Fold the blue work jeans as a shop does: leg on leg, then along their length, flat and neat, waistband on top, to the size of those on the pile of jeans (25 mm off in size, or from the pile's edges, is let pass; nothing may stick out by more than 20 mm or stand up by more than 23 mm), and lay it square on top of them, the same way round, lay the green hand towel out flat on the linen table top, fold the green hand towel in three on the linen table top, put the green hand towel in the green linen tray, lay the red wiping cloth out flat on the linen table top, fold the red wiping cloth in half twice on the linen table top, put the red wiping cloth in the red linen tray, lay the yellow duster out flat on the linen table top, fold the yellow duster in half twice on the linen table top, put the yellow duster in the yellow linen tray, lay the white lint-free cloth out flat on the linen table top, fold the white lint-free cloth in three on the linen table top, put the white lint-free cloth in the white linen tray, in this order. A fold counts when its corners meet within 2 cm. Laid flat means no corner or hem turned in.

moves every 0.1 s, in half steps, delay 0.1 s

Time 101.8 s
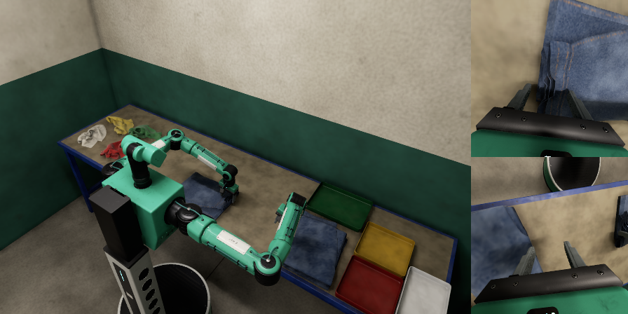C539 R556827512479597514421474555060e527777420 L487857588493600505418491557075e411775627

L528498478
L527498479
L525498480
L525500480
L527500479e527504469
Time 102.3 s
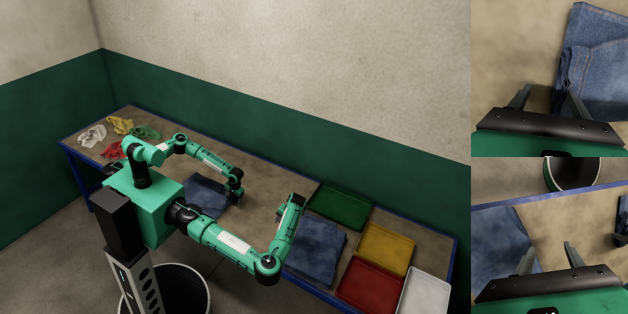C539 R556828512478597514421474555060e528777420 L495857583493600506418491557075e418777620

L527498479e526500470
Re502502503 L524494478
L521486481
L517474486
L509470492
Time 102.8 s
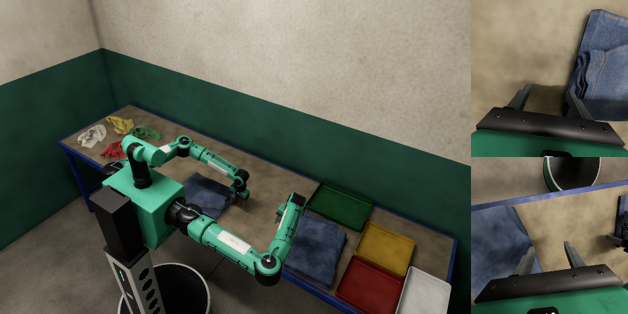C539 R557828512478597514421474555060e528776420 L502855577493600506418491557075e424777613

L507464495
L504462495
L502464496
L502472496
L502480496
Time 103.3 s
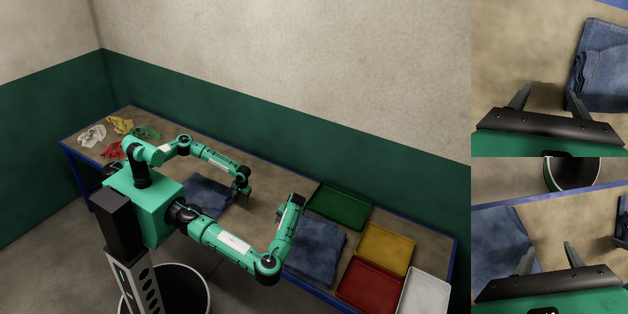C539 R556828512478597514421474555060e528776420 L504847576493600506418491557075e425773611

L499488498
hold
hold
L497498499
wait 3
L496498501
hold
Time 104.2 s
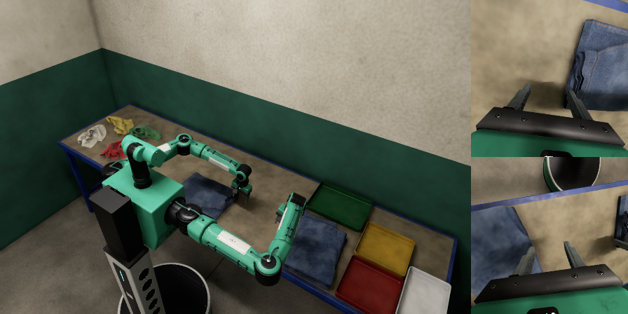C539 R556828512478597514421474555060e528776420 L505845576493600506418491557075e425772611

hold
hold
R490496507502500503505 L478486510498500497504
R484494516505500507514 L457472522497500495500
R477492526507500507500 L437458536495498493500
